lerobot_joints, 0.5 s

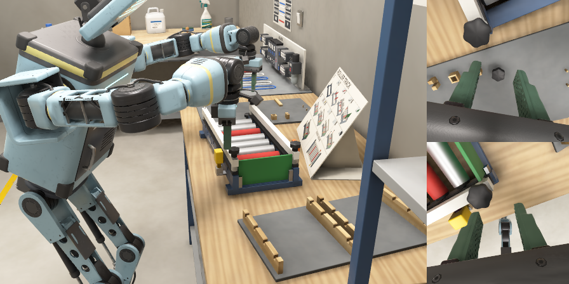R joints 121 23 -91 89 -81 93 56, 517 -88 183, -1 0 -100, 17 -99 0, 41. L joints 112 69 -78 91 90 -101 -78, 490 466 176, 0 -1 -100, -99 17 0, 42. Torso joints 445. Base. Camera 735 -1192 682, -21 89 -41, 98 22 -2
{"right_j1.pos": 121.3, "right_j2.pos": 23.1, "right_j3.pos": -90.8, "right_j4.pos": 88.8, "right_j5.pos": -81.3, "right_j6.pos": 93.1, "right_j7.pos": 56.2, "right_grip.pos": 37, "left_j1.pos": 111.5, "left_j2.pos": 68.8, "left_j3.pos": -78.4, "left_j4.pos": 90.7, "left_j5.pos": 90.3, "left_j6.pos": -101.0, "left_j7.pos": -77.9, "left_grip.pos": 38, "t1.pos": 444.8, "forward.pos": 0.0, "left.pos": 0.0, "turn_left.pos": 0.0}

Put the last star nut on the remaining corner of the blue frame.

{"right_j1.pos": 120.6, "right_j2.pos": 18.5, "right_j3.pos": -90.6, "right_j4.pos": 83.0, "right_j5.pos": -82.2, "right_j6.pos": 93.2, "right_j7.pos": 46.3, "right_grip.pos": 37, "left_j1.pos": 103.0, "left_j2.pos": 73.1, "left_j3.pos": -79.3, "left_j4.pos": 82.6, "left_j5.pos": 87.1, "left_j6.pos": -91.7, "left_j7.pos": -78.6, "left_grip.pos": 38, "t1.pos": 444.8, "forward.pos": 0.0, "left.pos": 0.0, "turn_left.pos": 0.0}
